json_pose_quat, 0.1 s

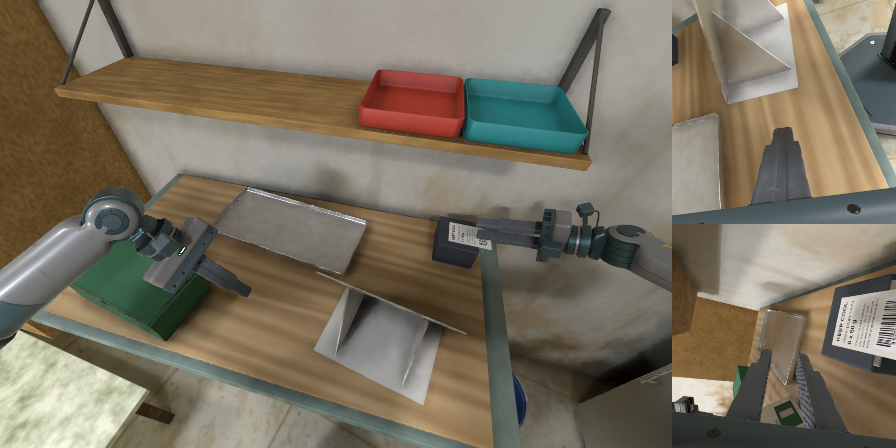R 631 -360 1005, 47 83 -31, -4 -33 -94, 30. L 458 188 1011, -2 -57 -82, -88 40 -26, 0. Base. Head 0 46. Camera 135 -1 1540, 69 0 -72, 0 -100 0
{"right": {"position": [0.631, -0.360, 1.005], "rotation": [0.558, -0.793, 0.156, -0.188], "gripper": 0.030}, "left": {"position": [0.458, 0.188, 1.011], "rotation": [0.163, 0.486, -0.820, 0.254], "gripper": 0.000}, "base": [0.000, 0.000, 0.000], "head": [-0.002, 0.802]}

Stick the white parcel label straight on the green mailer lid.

{"right": {"position": [0.633, -0.423, 1.003], "rotation": [0.561, -0.780, 0.186, -0.205]}}
